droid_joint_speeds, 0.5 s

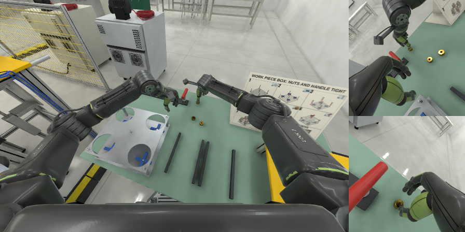R joints 73 19 -84 54 44 -60 63, 687 -166 46, 0 1 -100, 96 -28 0, 36, tips 15 22 125, 24 72 126, 7 72 126, -10 40 66, -21 39 60. L joints 62 26 -62 99 56 -72 24, 511 14 145, -5 -5 -100, -77 64 1, 36, tips 15 -21 125, 23 -72 125, 6 -73 125, -10 -40 66, -21 -39 59. Torso joints 429. Base. Head 0 52. Camera 100 0 591, 62 0 -79, 0 -100 0

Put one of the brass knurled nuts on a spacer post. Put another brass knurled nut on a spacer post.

[0.00, 0.00, 0.00, 0.00, 0.00, 0.00, 0.00, 0.63, 0.000, 0.000, 0.000, 0.000, 0.000, 0.000, 0.000, 0.000, 0.000, 0.000, 0.000, 0.000, 0.000, 0.000, 0.000, 0.10, -0.60, -0.19, -0.75, 0.08, 0.27, -0.54, 0.63, 0.000, 0.000, 0.000, 0.000, 0.000, 0.000, 0.000, 0.000, 0.000, 0.000, 0.000, 0.000, 0.000, 0.000, 0.000, -0.001, 0.000, 0.000, 0.000, 0.00, 0.00]
